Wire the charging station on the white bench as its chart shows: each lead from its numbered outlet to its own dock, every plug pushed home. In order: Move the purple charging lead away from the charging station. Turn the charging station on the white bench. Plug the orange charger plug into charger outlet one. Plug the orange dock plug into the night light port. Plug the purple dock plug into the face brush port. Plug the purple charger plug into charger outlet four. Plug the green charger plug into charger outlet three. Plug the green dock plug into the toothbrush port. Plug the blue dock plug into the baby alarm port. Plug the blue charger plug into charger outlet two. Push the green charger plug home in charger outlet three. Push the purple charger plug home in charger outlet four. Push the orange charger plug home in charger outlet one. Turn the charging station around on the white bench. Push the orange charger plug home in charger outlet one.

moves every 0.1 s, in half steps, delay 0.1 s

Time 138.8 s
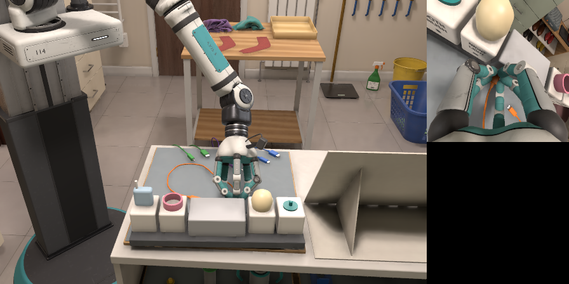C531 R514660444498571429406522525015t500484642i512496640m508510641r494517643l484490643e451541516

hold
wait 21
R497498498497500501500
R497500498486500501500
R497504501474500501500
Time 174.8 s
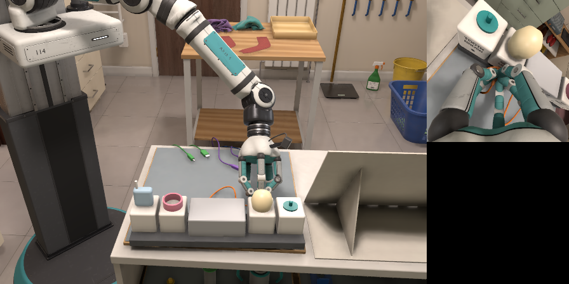C531 R528660444498570429405522524006t500491643i510497643m504507642r494515644l487492644e454553518

R497498528
R499498537
R500498535
R501498522
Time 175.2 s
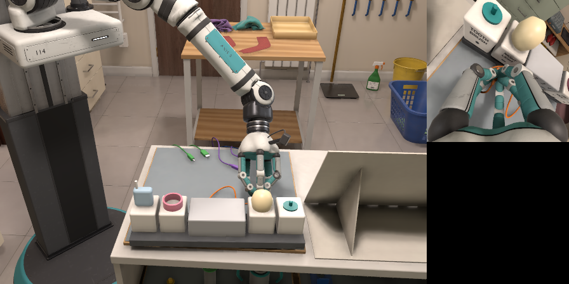C531 R528660450498570429406522524006t500491643i510497643m504507642r494515644l487492644e455551520

R498498508
hold
hold
hold
R496496502507500500500
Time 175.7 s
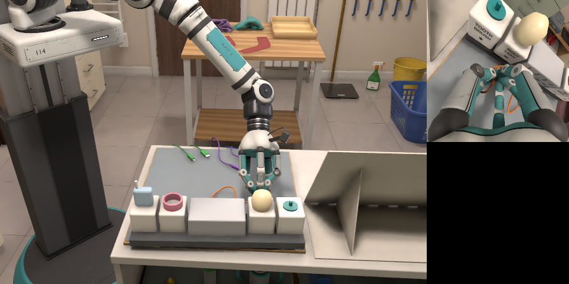C531 R529660451498570429406522524006t500491643i510497643m504507642r494515644l487492644e455551522

R499494506516500500500
R498490511531500500500
R500486516545500499500
R500480519552500498500
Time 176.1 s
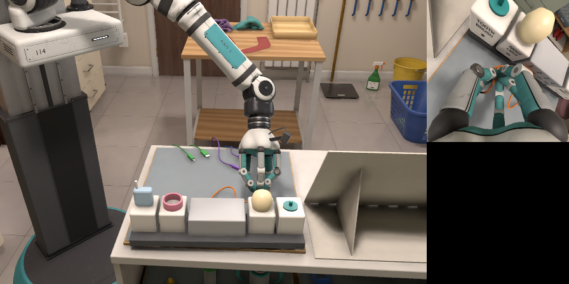C531 R529660453498578438406519527006t500491643i510497643m504507642r495515644l487492644e454547520

R501474522555500498500
R503468523544502496500
R502476515523502497500
hold
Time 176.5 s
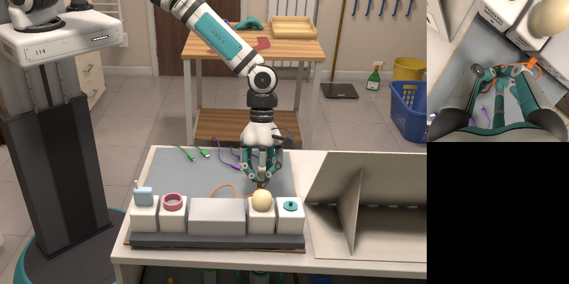C531 R530656458499595469406510532006t500491643i510497643m504507642r495515644l487492644e451542514

hold
hold
hold
hold
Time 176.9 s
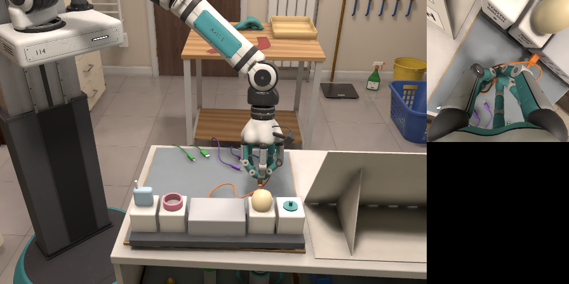C531 R530655459499596472406509533006t500491643i510497643m504507642r495515644l487492644e451542514

hold
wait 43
R495492504503508495500
R493488508506518490500
R491480511511532486500
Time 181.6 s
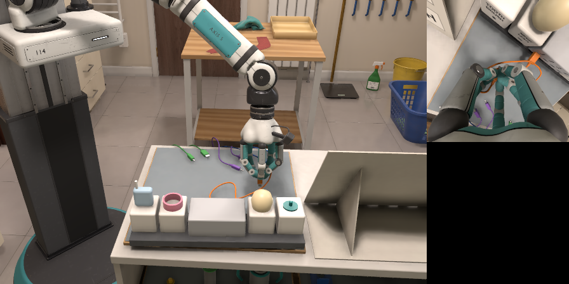C531 R530654460501596473408511537006t500491643i510497643m504507642r495515644l487492644e450541513

R488472516515546479500
R485466521518558474500
R484462523522566471500
R483462525525570470500
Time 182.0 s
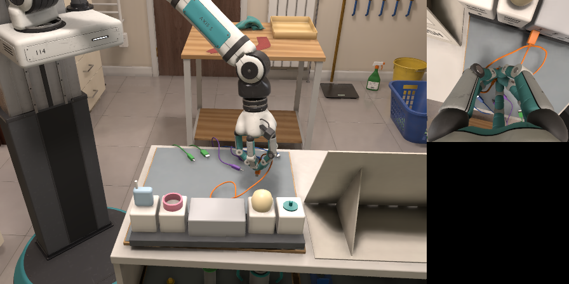C531 R528649464509598483430518569006t500491643i510497643m504507642r495515644l487492644e447531513

R483464525525572473500
R482468522526574476500
R485474517526574476500
R490482513528574477500
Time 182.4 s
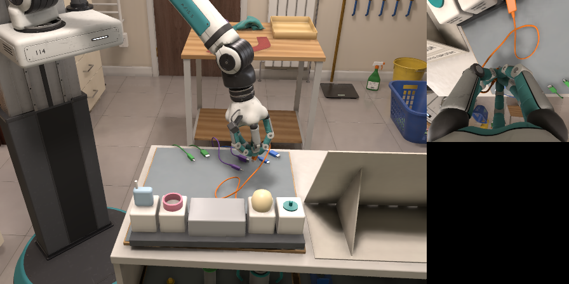C531 R525642469522597493481512598006t500491643i510497643m504507642r495515644l487492644e441519512

R493490508531574479500
R496494502533576480500
R496496500535576481500
R496498500534574483500
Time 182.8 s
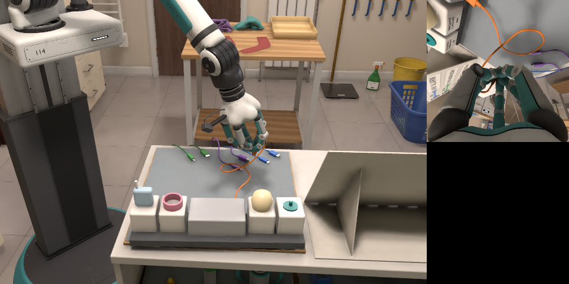C531 R525640471535594498538488592006t500491643i510497643m504507642r495515644l487492644e437514511

R496498500533574484500
R497498501530574485500
R497498501527574486500
R496498502520570486500
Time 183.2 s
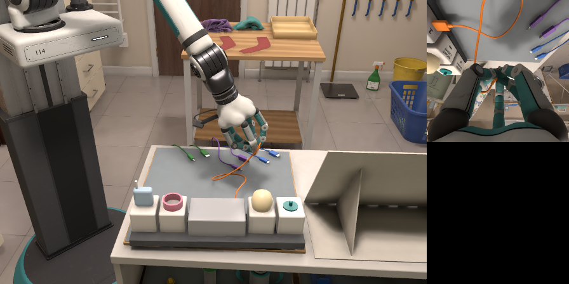C531 R525640471545589497577463552005t500491643i510497643m504507642r495515644l487492644e436512510

R496498502511566486500
R497498505500560484500
R495498504492554486500
R493500503490550485500
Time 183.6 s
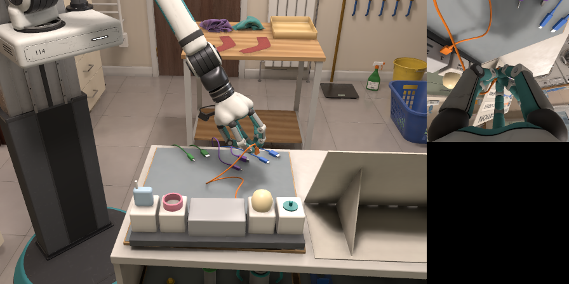C531 R525640471549584479587451509005t500491643i510497643m504506642r495515644l487492644e436509514

R496500502492548482500
R498502503495550476500
R496504502505556473500
R496506502511560469500
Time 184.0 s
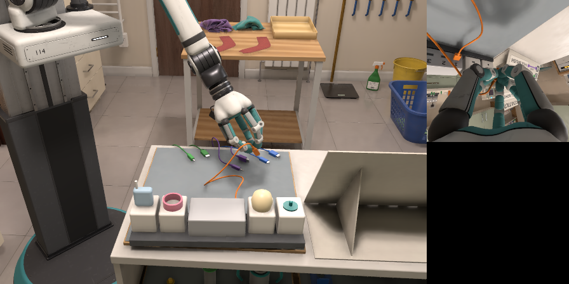C531 R525640470549576457576439479005t500491643i510497643m504507642r495515644l487492644e439509520

R496506502518562466500
R496508502522562467500
R498506503523564465500
R499506502521564464500
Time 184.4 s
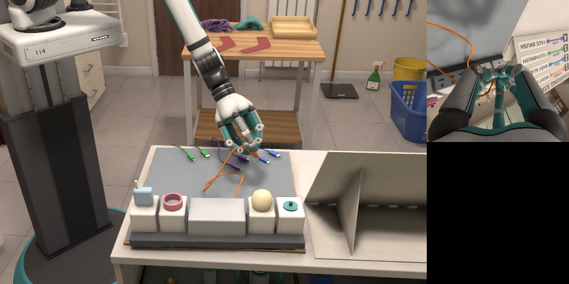C531 R525642470544572446541430441005t500491643i510497643m504507642r495515644l487492644e443512524

R499506502521562464500
R497506501521562461500
R499506502519564460500
R499508502518564462500
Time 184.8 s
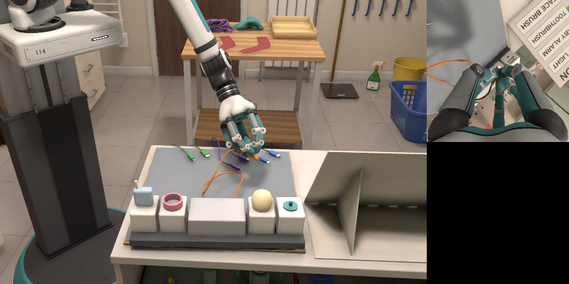C531 R525644470536570438488438423005t500491643i510497643m504507642r495515644l487492644e446516526

R500508500516564461500
R501510498516564458500
R503512495514566457500
R503516488511568458500
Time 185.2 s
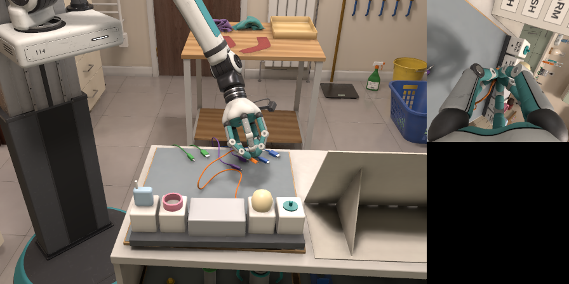C531 R525646470525569432436459435005t500491643i510497643m504507642r495515644l487492644e449521529

R505518484509568457500
R507520481510568455500
R508522479509570454500
R508520479508568456500
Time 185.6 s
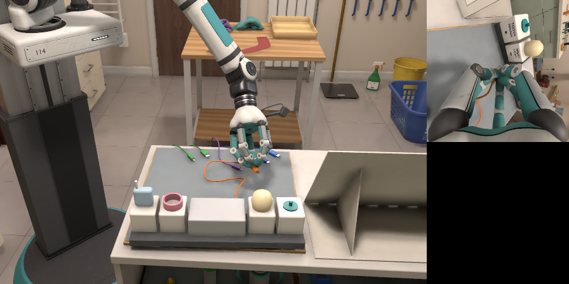C531 R527651466510569428403491477005t500491643i510497643m504507642r495515644l487492644e453531529

R509518482506560459500
R505512484504550465500
R499508490504534477500
R499504495503518488500
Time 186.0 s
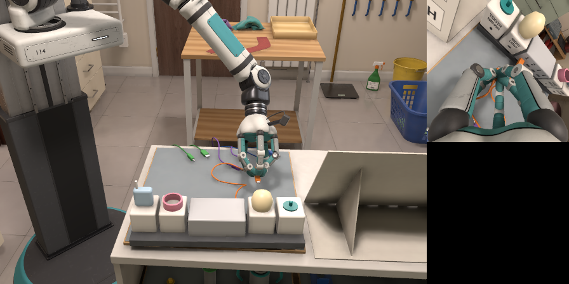C531 R529655462499571429404518519005t500491643i510497643m504507642r495515644l487492644e455542527

R498500496501508494500
R498498499499502497500
R497496501
hold
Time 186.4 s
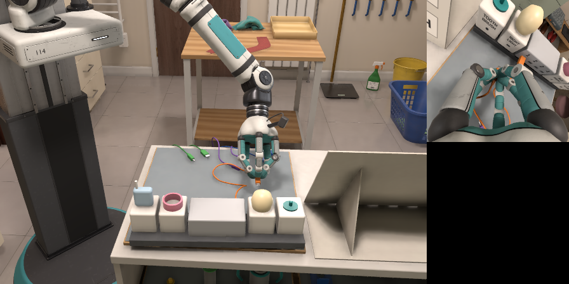C531 R529656462498571430406522525005t500491643i510497643m504507642r495515644l487492644e456543526

hold
R498500492
R497504482
R494512466
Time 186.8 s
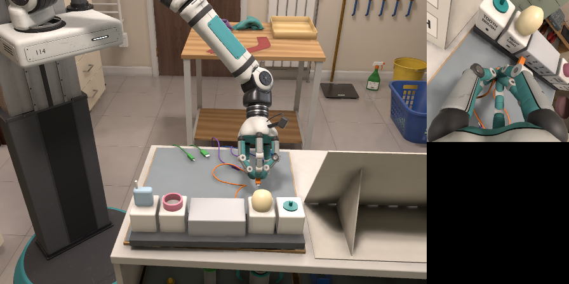C531 R529656461498571430406522525005t500491643i510497643m504507642r495515644l487492644e456544526

R495516453499500502500
R495516450
R493514456
R495508469
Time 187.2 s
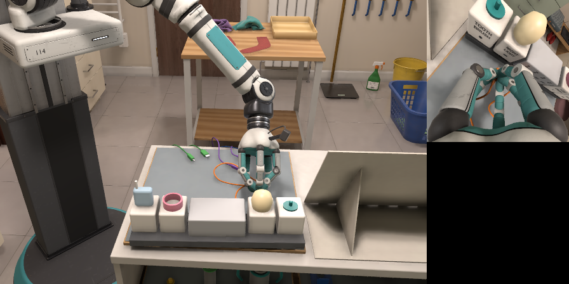C531 R528660451497571429405521525005t500491643i510497643m504507642r495515644l487492644e455550522

R498502485
R498498496
hold
hold
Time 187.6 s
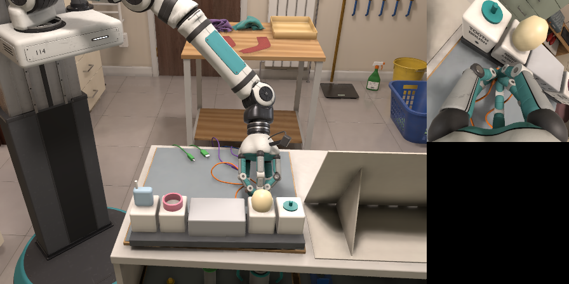C531 R528661448497571429405521525005t500491643i510497643m504507642r495515644l487492644e455552520

hold
hold
hold
hold
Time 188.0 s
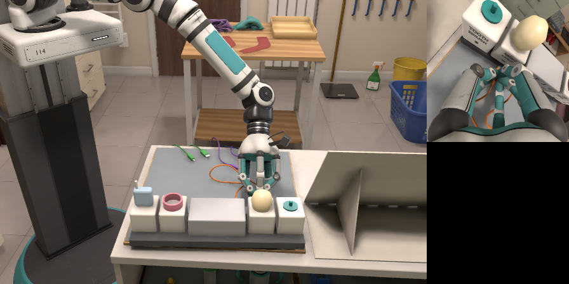C531 R528661448498571429405521525005t500491643i510497643m504507642r495515644l487492644e454552520

hold
hold
hold
hold
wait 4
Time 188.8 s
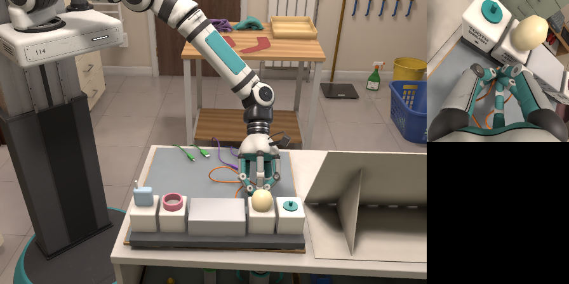C531 R528661448498571429405521525005t500491643i510497643m504507642r495515644l487492644e454552520

hold
hold
hold
hold
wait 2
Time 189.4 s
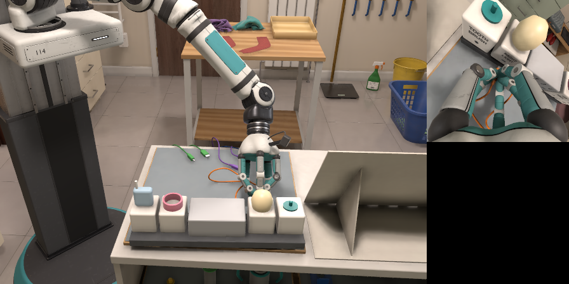C531 R528661448498571429405521525005t500491643i510497643m504507642r495515644l487492644e455552520

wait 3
R497502493
R495508488
R497508486
R497502489
hold
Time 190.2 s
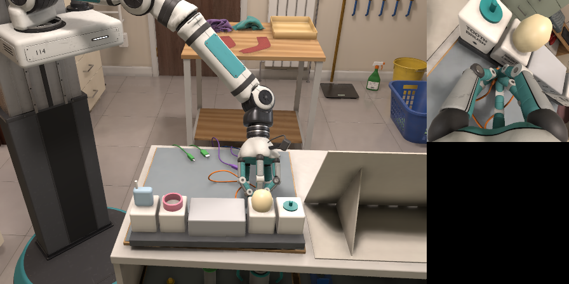C531 R528663446497571429405521525005t500491643i510497643m504507642r495515644l487492644e454555519

hold
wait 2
R497498498
hold
hold
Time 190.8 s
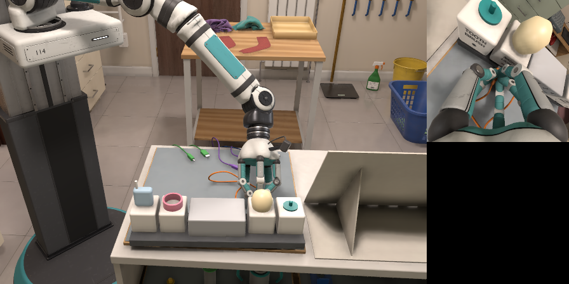C531 R528663445498571429405521525005t500491643i510497643m504507642r495515644l487492644e454555518

R498496499
hold
R497498498
hold
hold
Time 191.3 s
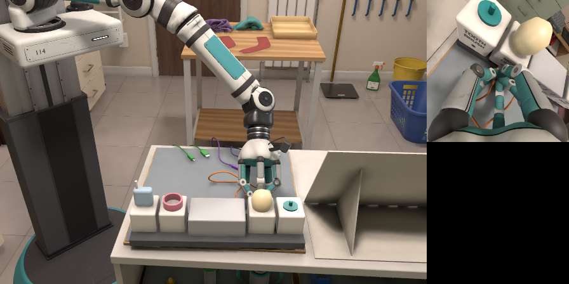C531 R528663445497571429405521525005t500491643i510497643m504507642r495515644l487492644e454555518

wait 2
R497494501
R496492500
R497490498
R497492498
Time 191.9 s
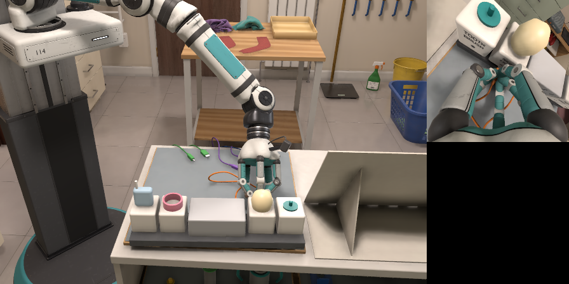C531 R528662445498571429405521525005t500491643i510497643m504507642r495515644l487492644e454555518

R497492498
R497492498
R497490498
R497490498
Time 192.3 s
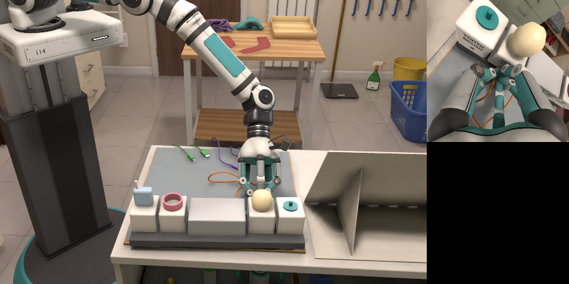C531 R528661444498571429405521525005t500491643i510497643m504507642r495515644l487492644e454554518

hold
hold
R497498501
hold
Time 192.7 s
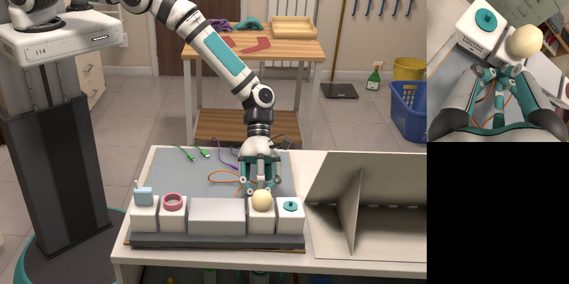C531 R528660444498571429405521525005t500491643i510497643m504507642r495515644l487492644e454553518

hold
R496496500498500499500
R497496498
R498496496
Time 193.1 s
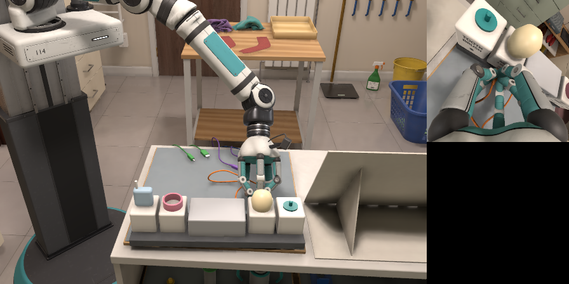C531 R528660444498570429405522524005t500491643i510497643m504507642r495515644l487492644e454553518

R496498495
hold
hold
R497498498
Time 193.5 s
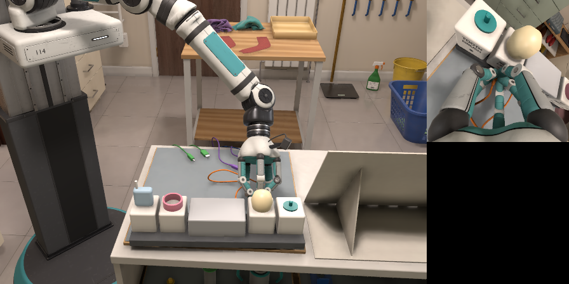C531 R528660443498570429405522524005t500491643i510497643m504507642r495515644l487492644e454553518

hold
hold
hold
R497498498498500499500
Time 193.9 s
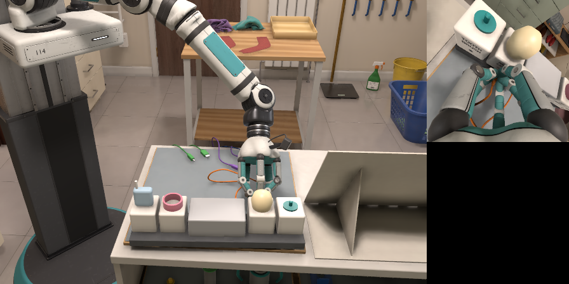C531 R528660443498570429406522525005t500491643i510497643m504507642r495515644l487492644e454553517

R497500501487500499500
R496502502474500501500
R498502503467500501500r504491495
R497500501467500501500t500504498i491503495
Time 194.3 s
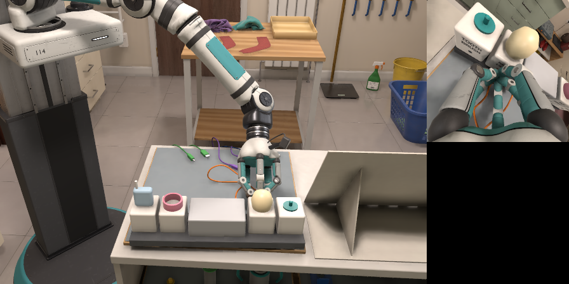C531 R528660443498561421405524522002t500491643i510497643m502505641r493511643l488496643e455556519

R497496498478500501500t500496504i503499503m505506506r498503503l496499504
R496496495491500499500t500498504i501499503m504504506r499501503l498500504
Rt500500503i499500502r500500503l499500503
Rt500504501i496501501m500499502r502498501l503501501
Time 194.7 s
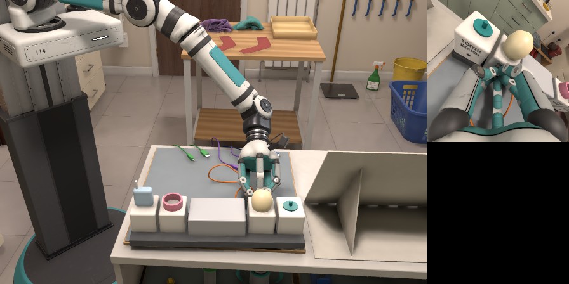C531 R528660442497550413405527518009t500488647i513496646m505509646r491513646l485495647e455562522

Rt500506500i495501500m498496501r503496500l505502500
Rt500506499i494501499m497495501r504495499l505502499
Ri492502501m496494501r504495499l506502499
Ri492502501r505494499l507502500
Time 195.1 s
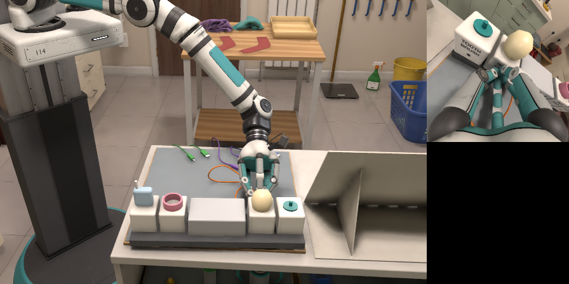C531 R528660442497550413405527518005t500492648i511497648m505508649r492510648l488497648e455562522

R497500498m497494499r506493501l508502501
Ri492501498r507492500l509502500
R497502493t500515492i478506488m488480488r512484487l518505487
R497504493t500524485i466510477m480468477r519475474l530509475
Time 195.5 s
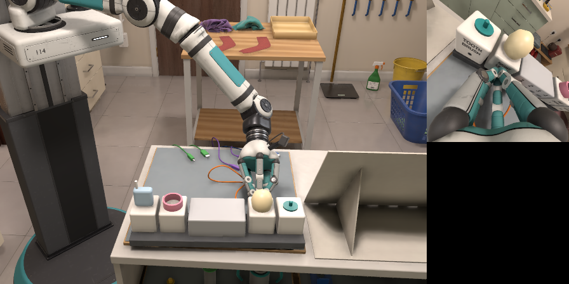C531 R528660443498550413405527518005t500491649i508499651m504509652r492509652l489497652e455563522

R496504495t500531478i456513465m474460464r524468461l538512462
R495502497t500530478i457512465m474459463r524469464l537512465
Rt500529478r524471467
Rm477459463r524472467
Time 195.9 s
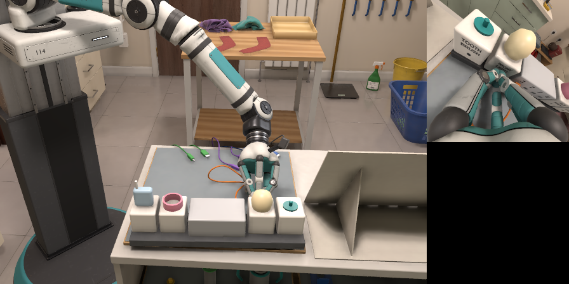C531 R528661442497550413405527518001t500494648i504502649m500510651r492505648l491496648e455564521

Ri460510466m477459464l536513466
Ri459510465m477458462r525472466l537513465
R498498503i460510466m476460463r524472467
R497496512t500519486i473506481m484470476r518480478l526510477
R497492524502500501500t500509494i489501492m494485489r511491492l514506491
R497488536509500501500t500497499i505495498m504499496r503502499l501501498
R497486540517500499500t500499500i503496498m502497496r504500500l503502499
